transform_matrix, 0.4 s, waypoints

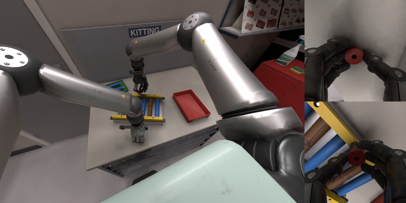R 657 -172 978, 0 0 -100, 47 -88 0, 26, tips 0 -20 145, 23 15 145, 0 23 148, -23 16 146. L 387 -62 868, 0 0 -100, 89 -45 0, 25, tips 0 21 145, 23 -15 146, 0 -22 147, -23 -15 146. Base. Head -23 49. Camera 128 -32 1479, 60 -26 -75, -40 -92 0
right matrix: 0.881 0.472 -0.002 0.657 0.472 -0.881 0.002 -0.172 -0.001 -0.002 -1.000 0.978; gripper: 0.026; thumb: 0.000 -0.020 0.145; index: 0.023 0.015 0.145; middle: 0.000 0.023 0.148; ring: -0.023 0.016 0.146
left matrix: 0.449 0.894 -0.001 0.387 0.894 -0.449 0.002 -0.062 0.002 -0.002 -1.000 0.868; gripper: 0.025; thumb: 0.000 0.021 0.145; index: 0.023 -0.015 0.146; middle: 0.000 -0.022 0.147; ring: -0.023 -0.015 0.146
base: 0.000 0.000 0.000
head: -0.408 0.851

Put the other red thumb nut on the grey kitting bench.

right matrix: 0.988 0.157 -0.001 0.659 0.157 -0.988 0.004 -0.184 0.000 -0.004 -1.000 0.991; gripper: 0.010; thumb: 0.000 -0.012 0.142; index: 0.023 0.013 0.145; middle: 0.000 0.011 0.144; ring: -0.023 0.015 0.146
left matrix: 0.447 0.894 0.001 0.388 0.894 -0.447 0.001 -0.062 0.002 0.000 -1.000 0.871; gripper: 0.028; thumb: 0.000 0.022 0.145; index: 0.023 -0.017 0.146; middle: 0.000 -0.024 0.148; ring: -0.023 -0.016 0.146
